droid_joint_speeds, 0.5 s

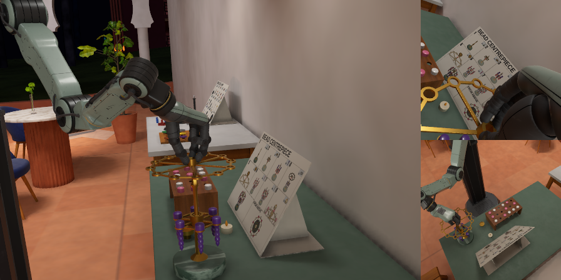R joints 57 40 76 46 -108 -70, 523 -421 312, 7 7 -99, 85 51 10, 11, tips 19 43 148, 30 71 149, 7 73 150, -13 52 67. Torso joints 730. Camera 400 -1418 594, 17 96 -23, 98 -19 -5

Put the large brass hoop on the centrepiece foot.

[0.01, 0.01, -0.03, 0.00, 0.01, -0.02, 1.00, 0.000, 0.000, 0.000, 0.000, 0.000, 0.000, 0.000, 0.000, 0.000, 0.000, 0.000, 0.000, 0.000]
